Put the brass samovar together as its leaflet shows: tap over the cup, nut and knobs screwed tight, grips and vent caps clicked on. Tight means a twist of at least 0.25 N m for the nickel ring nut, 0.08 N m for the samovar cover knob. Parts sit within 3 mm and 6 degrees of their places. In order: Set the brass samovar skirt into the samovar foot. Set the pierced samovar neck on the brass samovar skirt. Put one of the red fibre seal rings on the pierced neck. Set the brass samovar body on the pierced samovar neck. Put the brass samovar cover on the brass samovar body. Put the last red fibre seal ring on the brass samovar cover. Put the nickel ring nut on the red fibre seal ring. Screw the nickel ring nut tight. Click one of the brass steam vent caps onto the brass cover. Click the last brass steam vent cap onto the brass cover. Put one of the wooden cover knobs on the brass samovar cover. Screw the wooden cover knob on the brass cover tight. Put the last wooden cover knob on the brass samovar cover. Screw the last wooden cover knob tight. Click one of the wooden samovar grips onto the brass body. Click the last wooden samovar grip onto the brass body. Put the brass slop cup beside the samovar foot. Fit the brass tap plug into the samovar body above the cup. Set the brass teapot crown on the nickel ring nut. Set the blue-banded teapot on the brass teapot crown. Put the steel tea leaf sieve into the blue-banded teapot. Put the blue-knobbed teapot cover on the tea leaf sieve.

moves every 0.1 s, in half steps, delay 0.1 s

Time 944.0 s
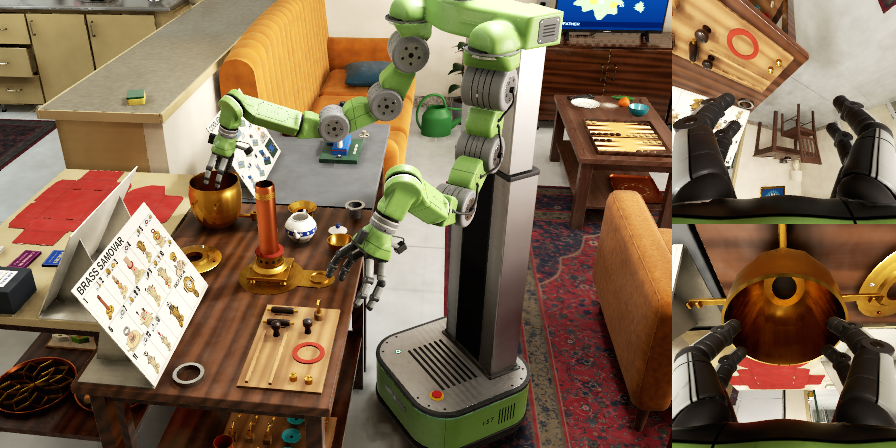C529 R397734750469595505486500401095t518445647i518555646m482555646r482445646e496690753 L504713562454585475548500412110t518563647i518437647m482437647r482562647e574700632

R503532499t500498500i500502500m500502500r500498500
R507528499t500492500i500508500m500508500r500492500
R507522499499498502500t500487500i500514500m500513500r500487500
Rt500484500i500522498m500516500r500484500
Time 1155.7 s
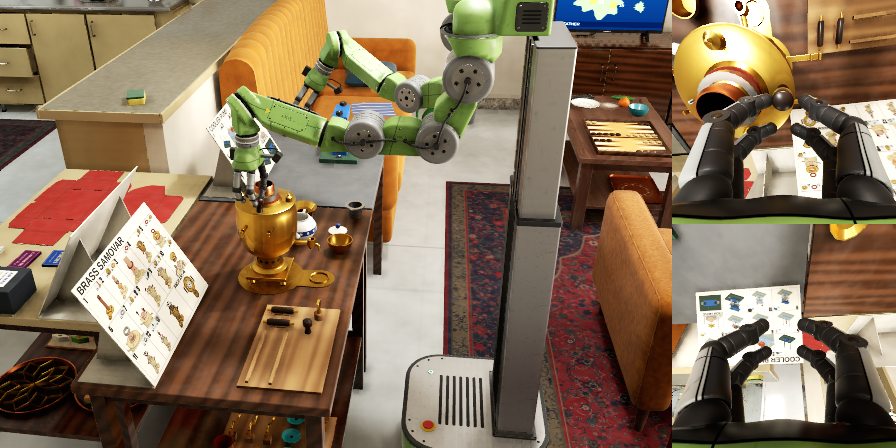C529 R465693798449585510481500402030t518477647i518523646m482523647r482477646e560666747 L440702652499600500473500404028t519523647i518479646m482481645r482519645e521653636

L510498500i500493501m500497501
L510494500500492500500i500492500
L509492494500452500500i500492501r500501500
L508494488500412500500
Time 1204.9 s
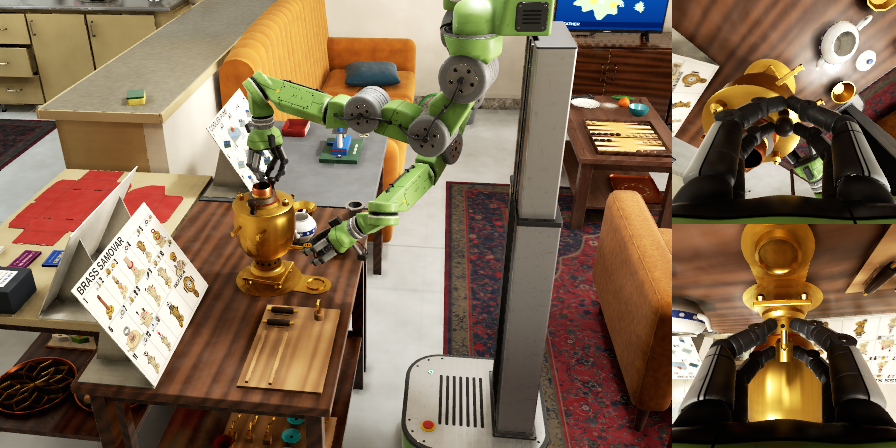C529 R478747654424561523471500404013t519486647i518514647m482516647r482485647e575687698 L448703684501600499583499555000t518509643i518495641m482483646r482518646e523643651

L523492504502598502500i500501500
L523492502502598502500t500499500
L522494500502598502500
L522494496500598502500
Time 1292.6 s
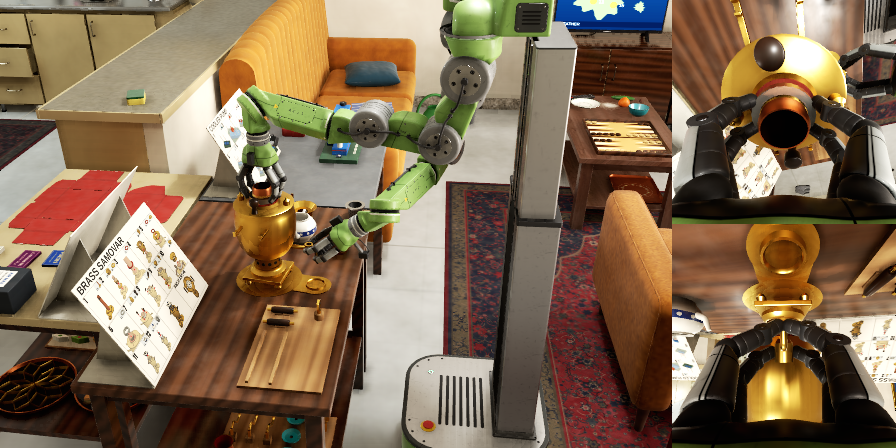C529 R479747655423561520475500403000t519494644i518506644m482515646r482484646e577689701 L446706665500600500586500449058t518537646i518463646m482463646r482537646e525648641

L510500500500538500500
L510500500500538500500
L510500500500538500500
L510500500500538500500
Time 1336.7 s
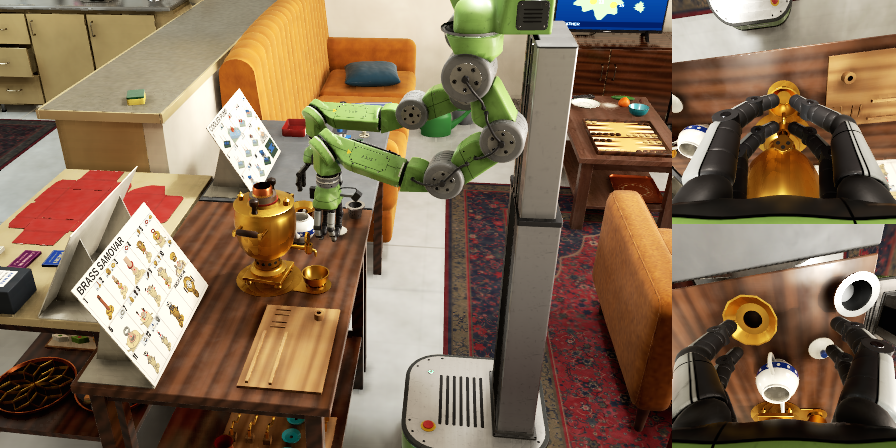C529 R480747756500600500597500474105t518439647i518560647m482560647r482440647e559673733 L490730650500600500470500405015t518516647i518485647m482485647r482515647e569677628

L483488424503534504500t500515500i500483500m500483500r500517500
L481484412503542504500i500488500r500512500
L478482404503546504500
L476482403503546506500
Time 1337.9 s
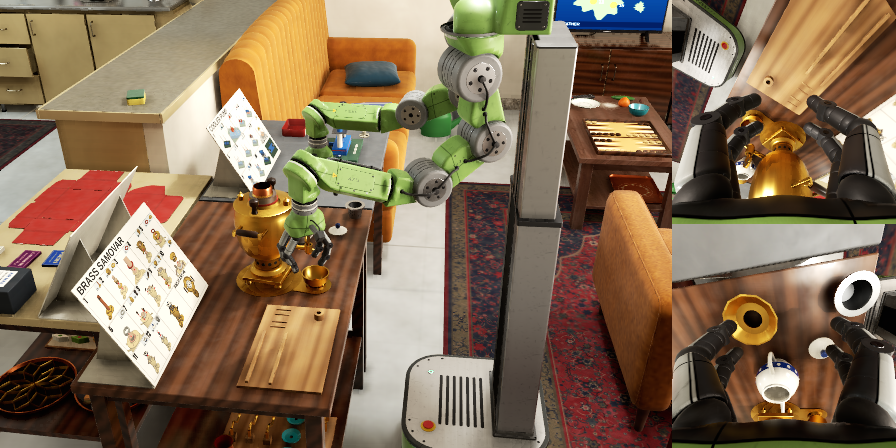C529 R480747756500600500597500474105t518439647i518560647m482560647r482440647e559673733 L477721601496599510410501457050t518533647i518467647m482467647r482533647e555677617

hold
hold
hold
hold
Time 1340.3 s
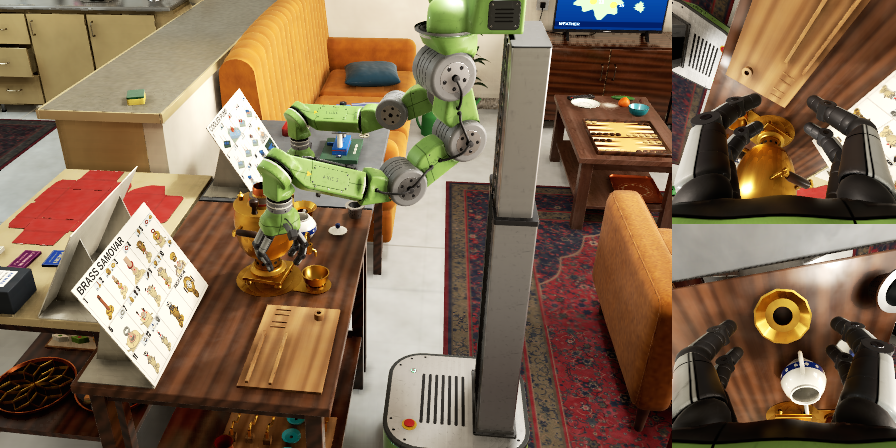C529 R466752758500600500597500474105t518439647i518560647m482561647r482440647e542675735 L462720603496600509409500458050t518533647i518467647m482467647r482533647e540677619

R502562502
R508550499
R510542498
R510538498t501504500i500498500m500498500r500503500
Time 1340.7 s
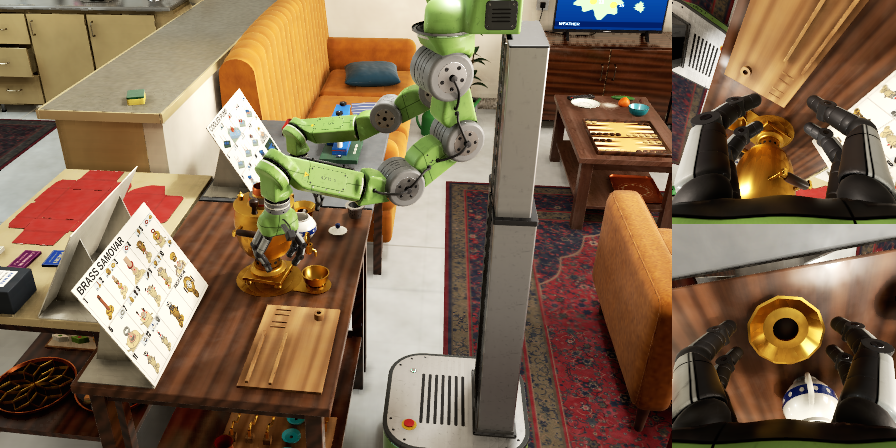C529 R465765758501600500596499474105t518439647i518560647m482561647r482440647e540677736 L461720603496600509409500458050t518533647i518467647m482467647r482533647e541677619

R508530499t501509500i500493500m500492500r500509500
R506522499500500500500t500512500i500489500m500489500r500512500
R508512499i500489500m500489500r500512500
R506502499t500505499i500489499m500489499r500512500
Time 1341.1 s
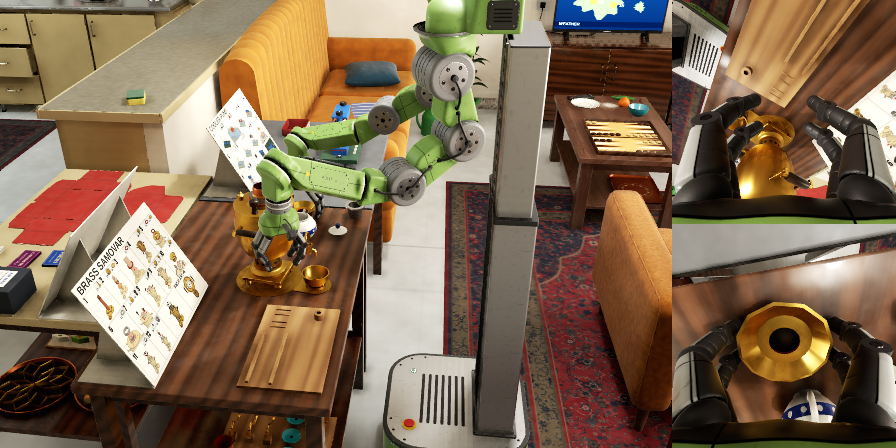C529 R465771758501600500597499474086t518450647i518552647m482552647r482449646e538678737 L461720603496600509409500458050t518533647i518467647m482467647r482533647e540677619

Rt500503500i500489500m500489500r500512500
Rt500504500i500488500m500488500r500512500
Rt500507500i500495500m500495500r500505500
Rt500498500i500499500m500499500r500501500
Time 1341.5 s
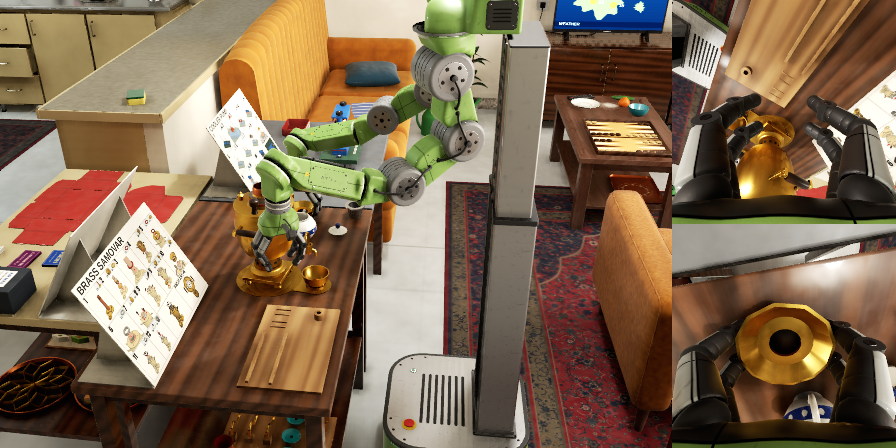C529 R465771758501600500597499474071t518453647i518540647m482541647r482463647e538678737 L461720603496600509409500458050t518533647i518467647m482467647r482533647e541677619

Rt500501500i500495500m500495500r500505500
Rt500505500i500488499m500488499r500510499
Rt500510499i500485498m500485498r500513498
Ri500488498
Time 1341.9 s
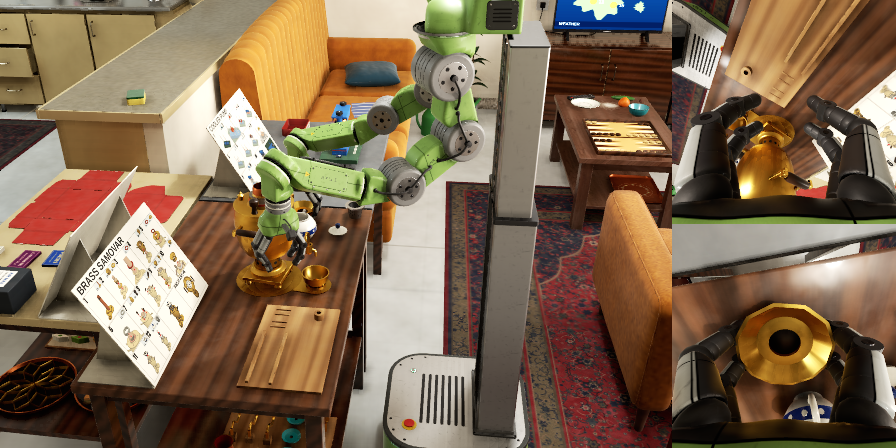C529 R465771758501600500597499474069t518453647i518538646m482539646r482464646e538678737 L461720603496600509409500458050t518533647i518467647m482467647r482533647e540677619

Ri500489499m500489499
Rt500507500
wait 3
R506496499
hold
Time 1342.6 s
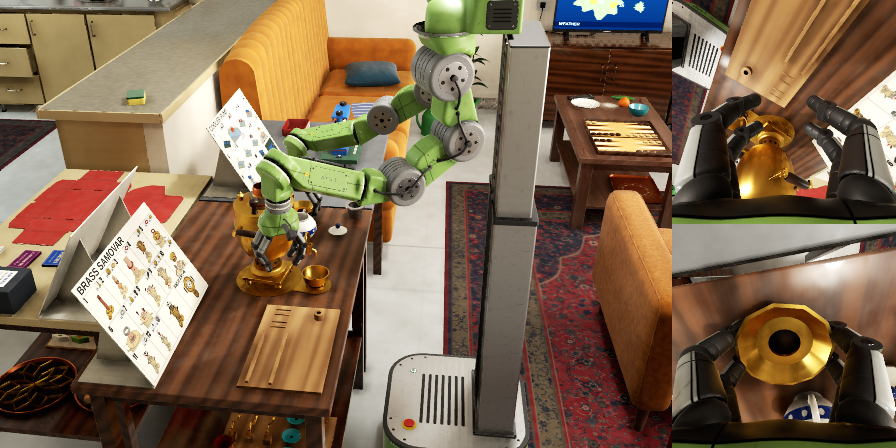C529 R465771758501600500597499474067t519454646i518537646m482538646r482465646e538678737 L461720603496600509409500458050t518533647i518467647m482467647r482533647e541677619

hold
hold
R508482499
R508464499
R505450495
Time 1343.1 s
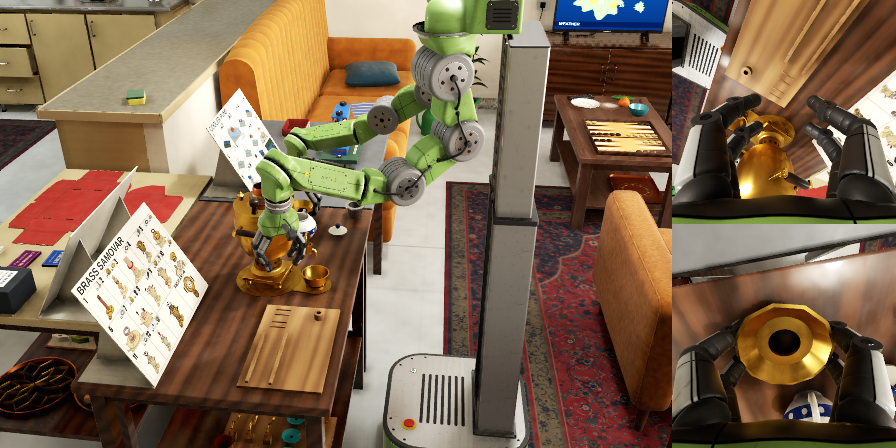C529 R465769758501600500597499474067t519454646i518537646m482538646r482465646e539678736 L461720603496600509409500458050t518533647i518467647m482467647r482533647e541677619

R504440489
R502424477
R498412464
R494402452
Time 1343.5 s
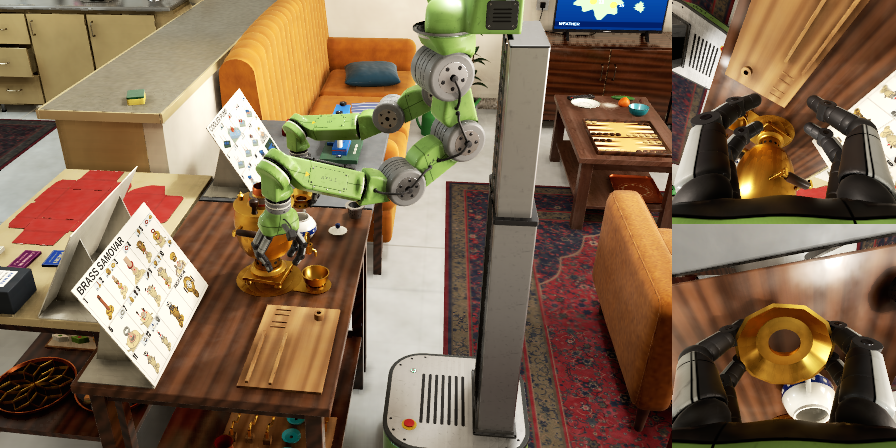C529 R464754755500600500596500474067t519454646i518537646m482538646r482465646e543675733 L461720603496600509409500458050t518533647i518467647m482467647r482533647e540677619

R493398448
R492398442
R491402437
R491404433500502498500e447450487 Le465498496
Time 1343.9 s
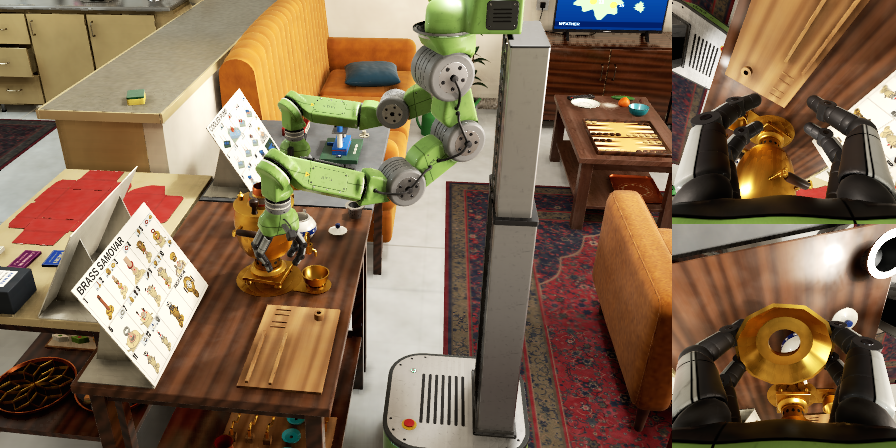C529 R462732743500600500596500474067t519454646i518537646m482538646r482465646e544669729 L461720603496600509409500458050t518533647i518467647m482467647r482533647e540677619

R490406427
R489412423
R488416419
R488416417
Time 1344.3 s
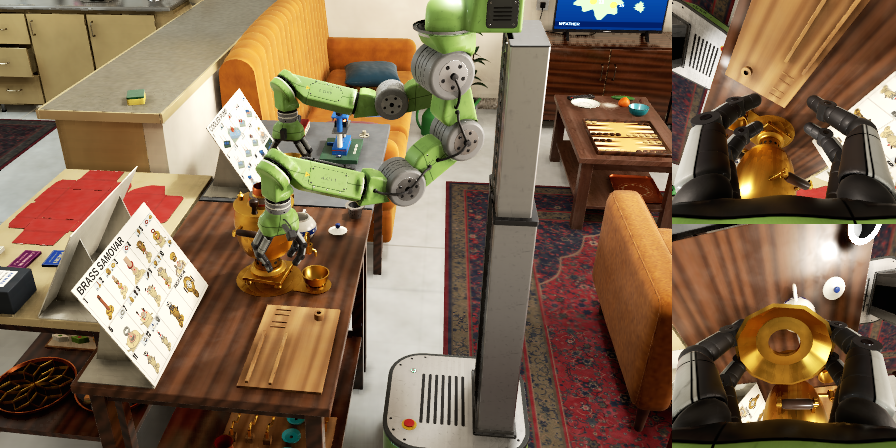C529 R459712728500600501596500473067t519454646i518537646m482538646r482465646e540659724 L461720603496600509409500458050t518533647i518467647m482467647r482533647e540677619

R488418415
R489426411498502500500
R489438411
R488454419
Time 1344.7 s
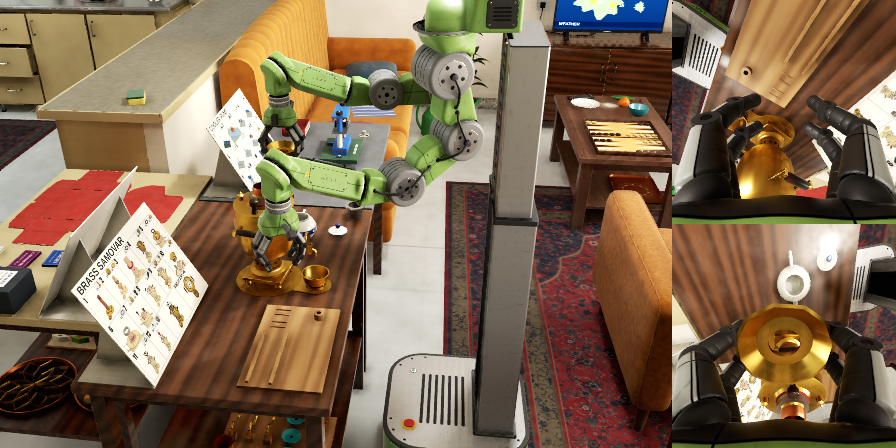C529 R455695708500600500596500472067t519454646i518537646m482538646r482465646e534650717 L461720603496600509409500458050t518533647i518467647m482467647r482533647e540677619

R490470427
R491482433
R491490435
R493496436
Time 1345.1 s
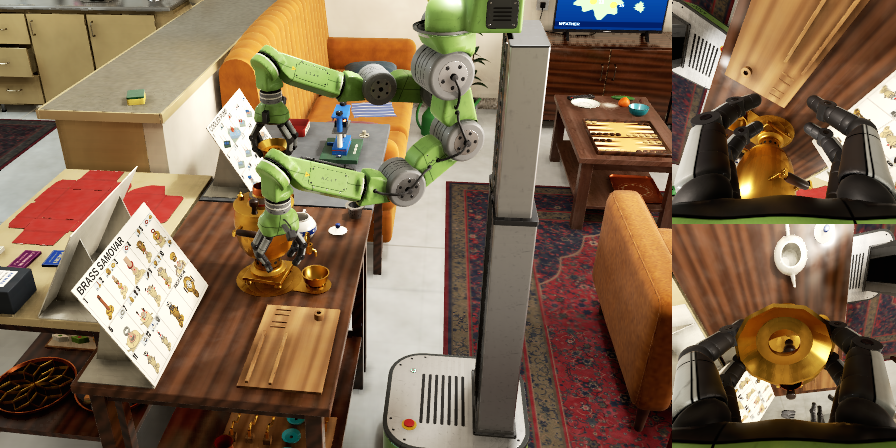C529 R451689692500600500596500472067t519454646i518537646m482538646r482465646e528646710 L461720602496600509409500458050t518533647i518467647m482467647r482533647e541677619

R493502436
R491506437e441486465
R491508437e441484465
R494510438e445484465
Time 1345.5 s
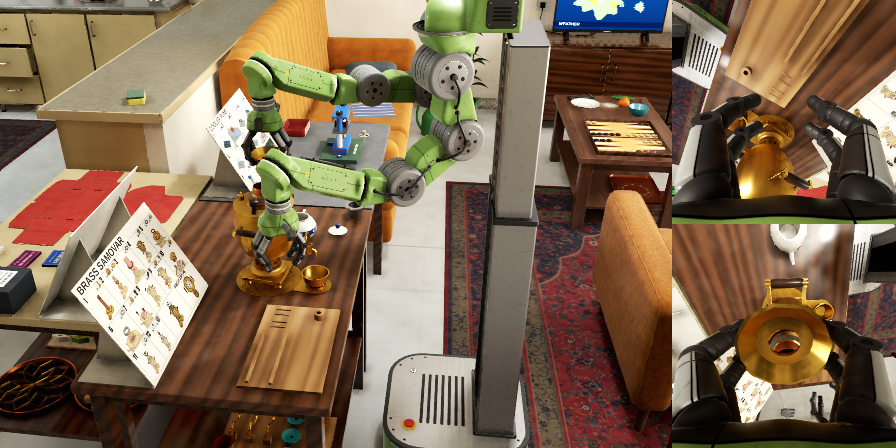C529 R448689677501600500596499472067t519454646i518537646m482538646r482465646e523644702 L461720602496600509409500458050t518533647i518467647m482467647r482533647e540677619

R495510444
R497506460
R502504477500500502500
hold
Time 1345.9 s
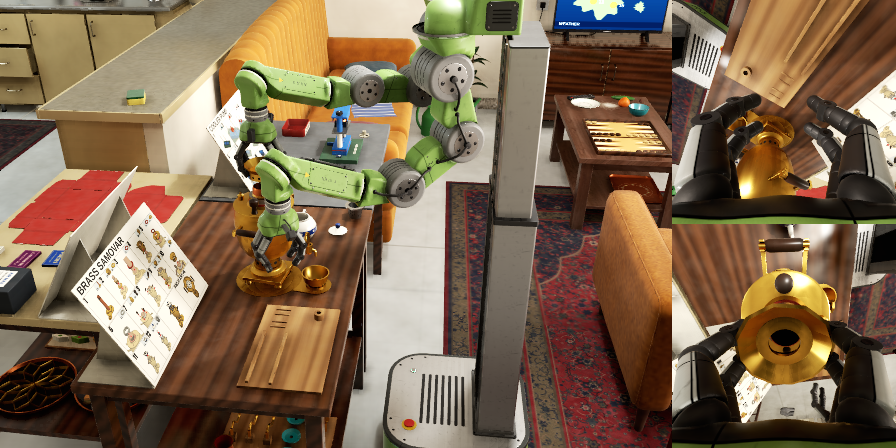C529 R445691665501600500596499472067t519454646i518537646m482538646r482465646e520642696 L461720602496600509409500458050t518533647i518467647m482467647r482533647e540677619

R509500503
hold
hold
hold
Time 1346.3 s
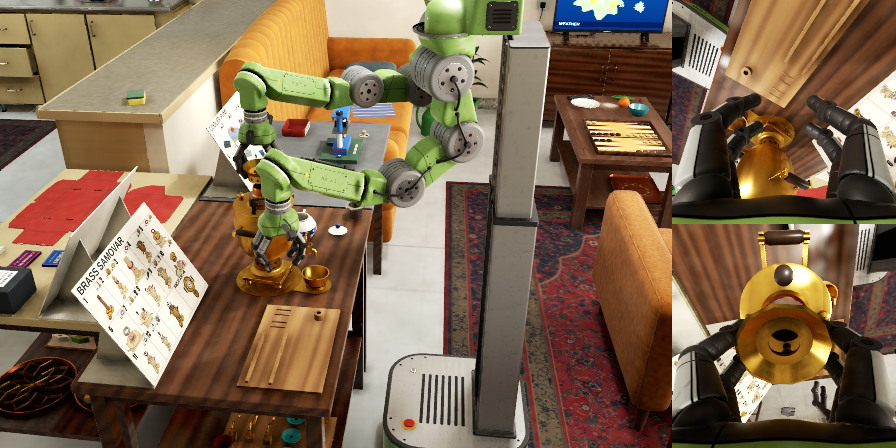C529 R445691665500600500596500472067t519454646i518537646m482538646r482465646e520642696 L461720603496600509409500458050t518533647i518467647m482467647r482533647e540677619

R509512503498500500500
R511524502
R511526502500500498500
R509522503
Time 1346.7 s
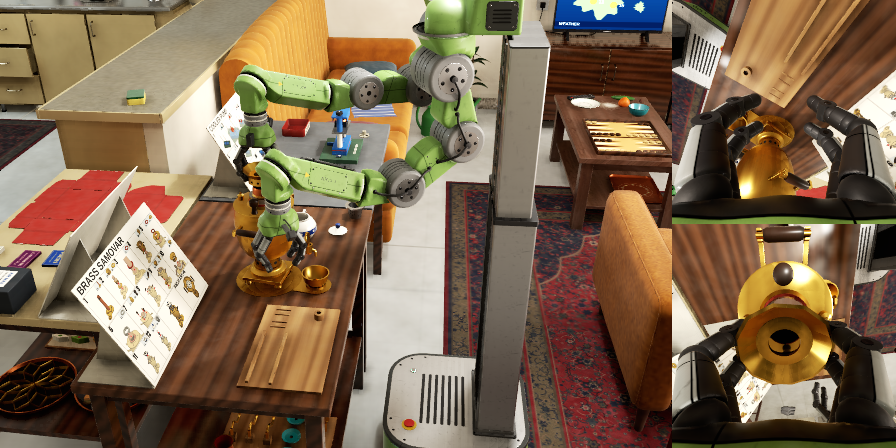C529 R445694664501600500596499471067t519454646i518537646m482538646r482465646e519645696 L461720602496600509409500458050t518533647i518467647m482467647r482533647e540677619

R509518505
R511520506
R509516505
R509512505
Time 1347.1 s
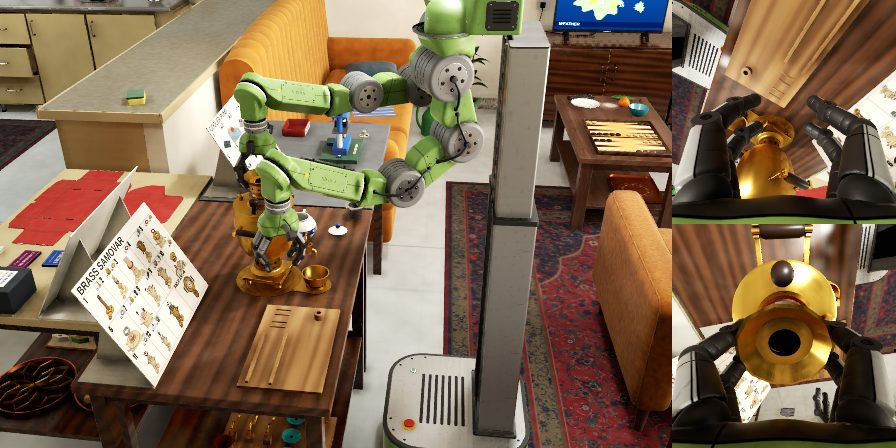C529 R445699664501600500596499471067t519454646i518537646m482538646r482465646e520647696 L461720602496600509409500458050t518533647i518467647m482467647r482533647e540677619

R509506505
R509504505
hold
hold
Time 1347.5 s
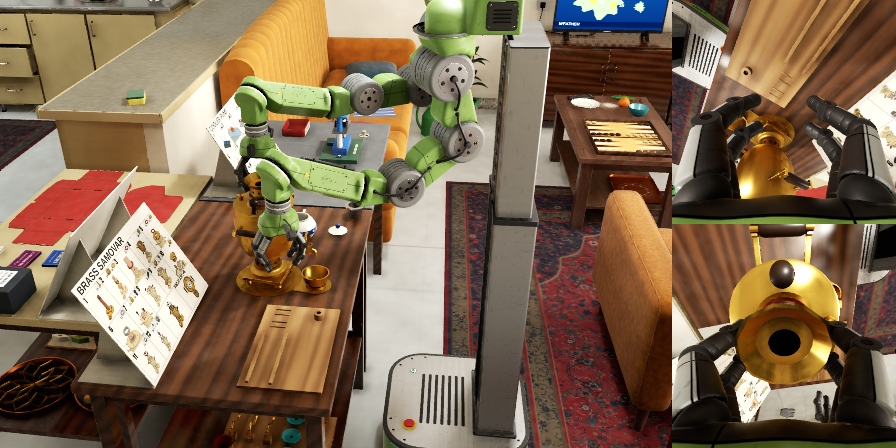C529 R445700664501600500596499471067t519454646i518537646m482538646r482465646e520648696 L461720602496600509409500458050t518533647i518467647m482467647r482533647e540677619

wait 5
Rt500503500i501495500m501495500r501506499
R509498505t500499500i500499500m500499500r500501500
Ri500501500m500501500r500499500
Rt500499500i500501500m500501500r500499500
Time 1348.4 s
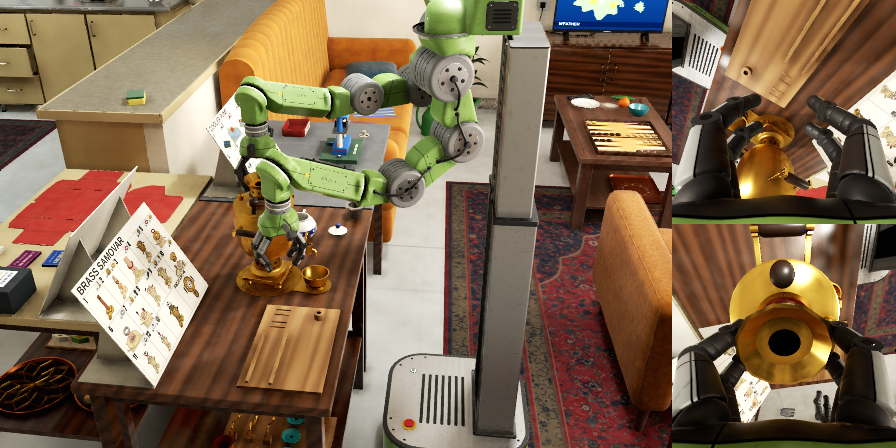C529 R445700664501600500596499471071t519452646i518539646m482540646r482464646e520648696 L461720602496600509409500458050t518533647i518467647m482467647r482533647e540677619

Rt500499500i500501500m500501500r500498500
Rt500498500i500502500m500502500r500498500
Rt500492500i500512500m500511500r500486500
Rt500486500i500519500m500518500r500478500
Rt500489500m500514500r500483500
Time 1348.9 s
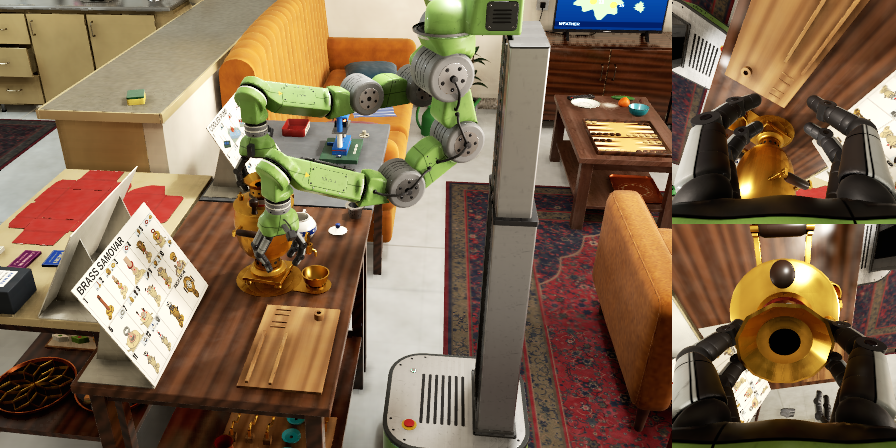C529 R445700664501600500596499471084t519446646i518547646m482547646r482455646e520648696 L461720602496600509409500458050t518533647i518467647m482467647r482533647e540677619

R509498505t500497500i500507500m500506500r500493500
R509484505t500504500i500500501
R509466507t500505500
R513452514i500498500
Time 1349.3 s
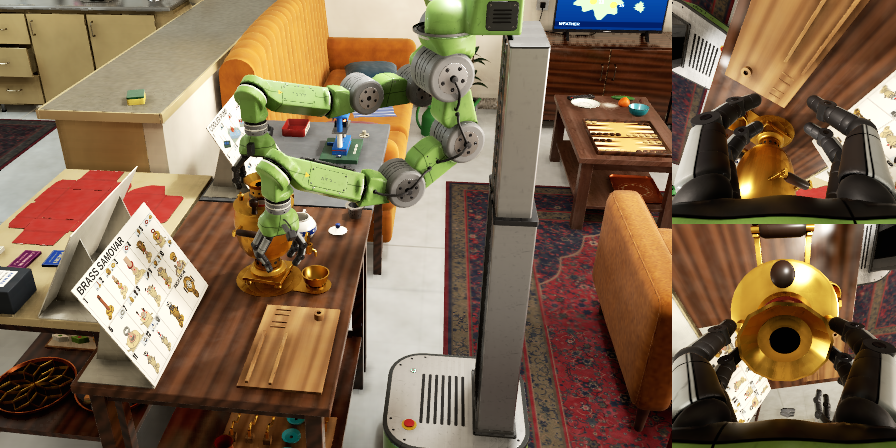C529 R445697664501600499596499471100t519442646i518557647m482557646r482443646e519646696 L461720602496600509409500458050t518533647i518467647m482467647r482533647e540677619

R514446526t500499501i500502500m500502501r500498501
R519460556502498498500t500492501i500508500m500508501r500492501
R526480585502496498500t500492500r500492500
R532498606500494500500m500505500
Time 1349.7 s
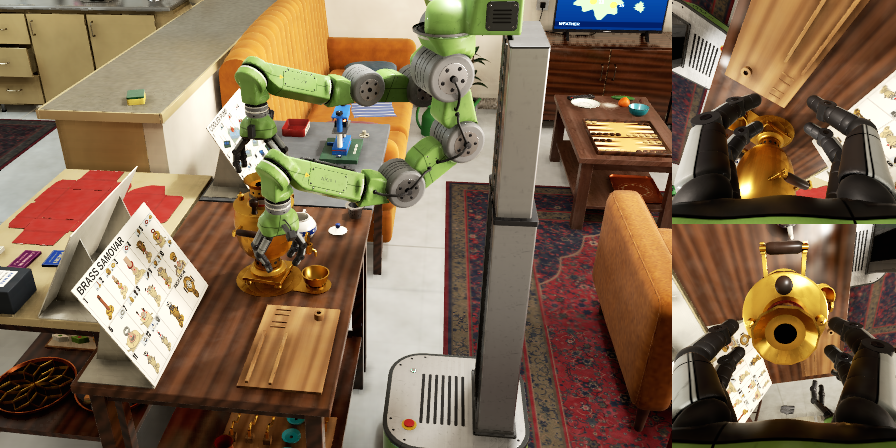C529 R447687672501600500596499472107t519438647i518561647m482562647r482438647e523642702 L461720602496599509409500458050t518533647i518467647m482467647r482533647e540677619

R534512616500494500500i500502500
R535534612502494498500
R536554604502494498500
R534574592502494500500
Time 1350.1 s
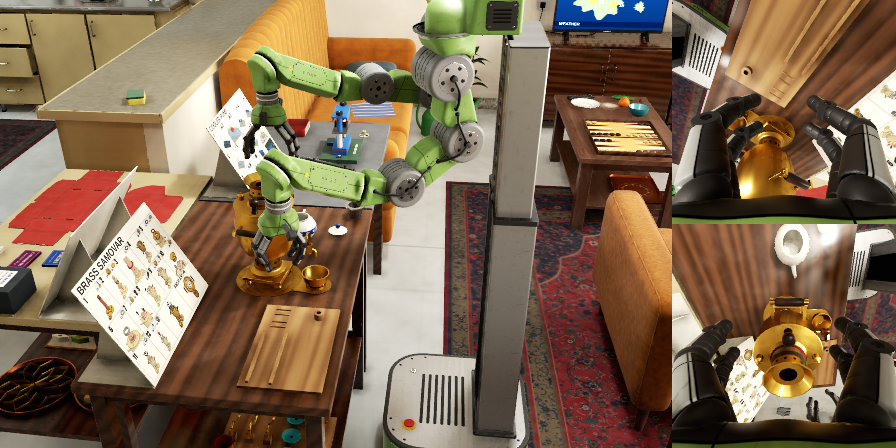C529 R452691695501600499597499477114t519435647i518565647m482565647r482435647e531649714 L461720603496600509409500458050t518533647i518467647m482467647r482533647e540677619

R532588582502492500500
R532598572502494500500
R533600561502494500500
R533604549e497542519
